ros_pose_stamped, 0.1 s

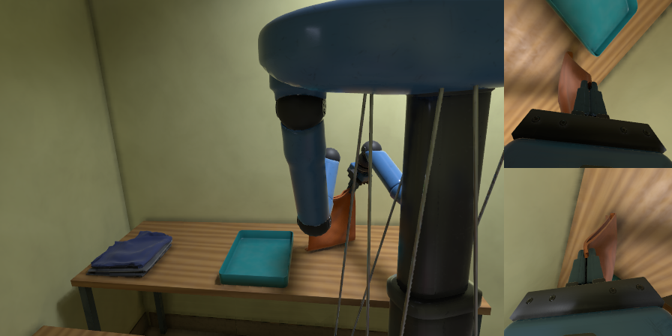R 590 -183 272, 47 13 -87, -85 -20 -49, 7. L 542 10 272, 48 10 -87, 85 22 49, 5. Base. Camera -632 461 746, 95 -16 -25, -18 -98 -7
right_pose: {position: {x: 0.5898, y: -0.1826, z: 0.2717}, orientation: {x: -0.758, y: 0.601, z: -0.151, w: 0.202}}
right_gripper: {position: 0.0067}
left_pose: {position: {x: 0.5423, y: 0.0099, z: 0.2723}, orientation: {x: 0.596, y: 0.762, z: 0.192, w: 0.164}}
left_gripper: {position: 0.0049}
base: {forward: 0.0000, left: 0.0000, turn_left: 0.000}

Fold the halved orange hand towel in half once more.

right_pose: {position: {x: 0.5754, y: -0.1860, z: 0.2576}, orientation: {x: -0.763, y: 0.604, z: -0.138, w: 0.184}}
right_gripper: {position: 0.0009}
left_pose: {position: {x: 0.5266, y: 0.0068, z: 0.2582}, orientation: {x: 0.600, y: 0.766, z: 0.177, w: 0.147}}
left_gripper: {position: 0.0000}
base: {forward: 0.0002, left: 0.0001, turn_left: 0.000}
